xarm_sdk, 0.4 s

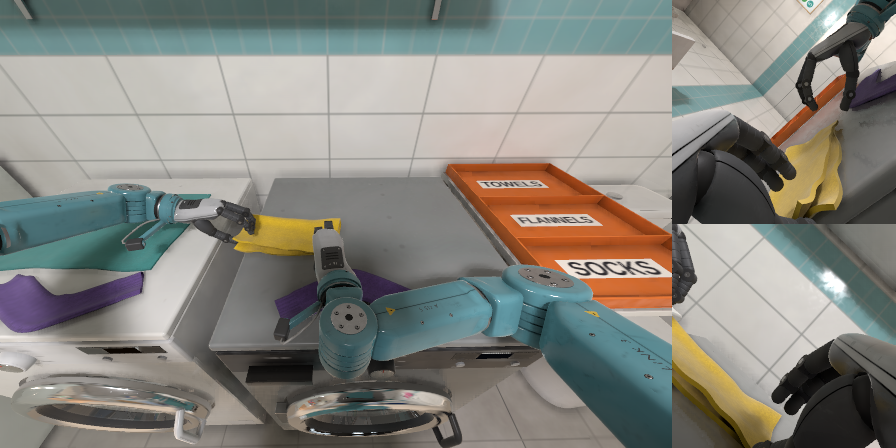R 535 24 44, 68 7 -73, 73 8 68, 37, tips 15 21 125, 21 73 125, 4 73 126. L 601 224 29, 7 -59 -81, -10 80 -59, 37, tips 15 -21 124, 21 -73 126, 4 -73 125. Base. Head 0 40. Camera 210 0 391, 76 0 -65, 0 -100 0
right.set_servo_cartesian([534.6, 24.4, 44.3, 137.1, 0.0, 96.0])
right.set_gripper_position(327)
right.move_thumb(14.5, 21.1, 124.9)
right.move_index(21.3, 72.9, 125.3)
right.move_middle(4.2, 73.3, 125.5)
left.set_servo_cartesian([601.0, 224.1, 29.5, -143.9, -0.2, -173.2])
left.set_gripper_position(329)
left.move_thumb(15.0, -20.8, 124.3)
left.move_index(20.9, -73.0, 125.7)
left.move_middle(4.0, -72.9, 125.3)
base.move(0.0, 0.0, 0.0)
head.move(0.0, 40.2)

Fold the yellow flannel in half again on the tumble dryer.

right.set_servo_cartesian([534.3, 24.5, 44.3, 137.1, 0.0, 96.0])
right.set_gripper_position(326)
right.move_thumb(14.6, 21.0, 124.9)
right.move_index(21.5, 72.8, 125.2)
right.move_middle(4.2, 72.7, 125.3)
left.set_servo_cartesian([601.1, 224.9, 32.3, -143.9, -0.2, -173.2])
left.set_gripper_position(331)
left.move_thumb(15.2, -20.6, 124.3)
left.move_middle(4.0, -73.0, 125.3)
base.move(0.0, -0.1, 0.0)
head.move(0.1, 40.1)
